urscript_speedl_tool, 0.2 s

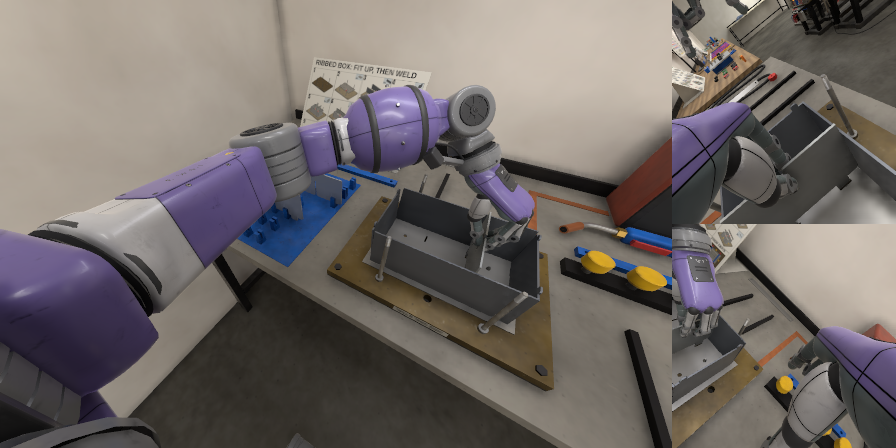R 415 180 119, 0 100 0, 24 0 97, 72, tips 15 -12 123, 16 105 124, 6 44 74, -10 40 66. L 266 319 267, 5 100 -7, -74 8 66, 0, tips 16 -40 124, 21 -53 126, 4 -51 123, -12 -48 121. Base. Camera 431, 0 71 70, 100 0 0

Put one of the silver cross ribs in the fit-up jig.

speedl(in_tool([0.000, 0.000, 0.000, 0.00, 0.00, 0.00]), a=5) # right
rq_move(66) # right
set_thumb([0.000, 0.000, 0.000]) # right
set_index([0.000, 0.000, 0.000]) # right
set_middle([0.000, 0.000, 0.000]) # right
set_ring([0.000, 0.000, 0.000]) # right
speedl(in_tool([0.000, 0.002, 0.015, -0.02, 0.02, 0.02]), a=5) # left
rq_move(255) # left
set_thumb([0.000, 0.000, 0.000]) # left
set_index([0.000, 0.000, 0.000]) # left
set_middle([0.000, 0.000, 0.000]) # left
set_ring([0.000, 0.000, 0.000]) # left
set_base([0.000, 0.000, 0.00])
